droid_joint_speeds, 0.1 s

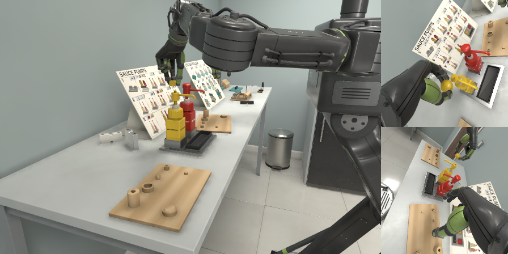R joints 96 71 -82 108 115 -70 -31, 428 -252 241, 0 0 -100, 38 92 0, 83, tips 14 -2 124, 23 96 126, 6 95 126, -10 40 66, -22 39 59. L joints 93 36 -76 95 82 -72 19, 533 78 252, -2 2 -100, -75 66 3, 26, tips 15 -26 124, 24 -66 125, 7 -68 125, -10 -42 56, -22 -41 51. Torso joints 456. Base. Camera 232 896 372, 27 -91 -31, -96 -29 0

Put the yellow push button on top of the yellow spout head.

[0.00, 0.00, 0.00, 0.00, 0.00, 0.00, 0.00, 0.14, 0.000, 0.000, 0.000, 0.000, 0.000, 0.000, 0.000, 0.000, 0.000, 0.000, 0.000, 0.000, 0.000, 0.000, 0.000, -0.04, -0.23, -0.05, -0.17, -0.11, 0.05, 0.06, 0.88, 0.000, 0.000, 0.000, 0.000, 0.000, 0.000, 0.000, 0.000, 0.000, 0.000, 0.000, 0.000, 0.000, 0.000, 0.000, 0.000, 0.000, 0.000, 0.00]
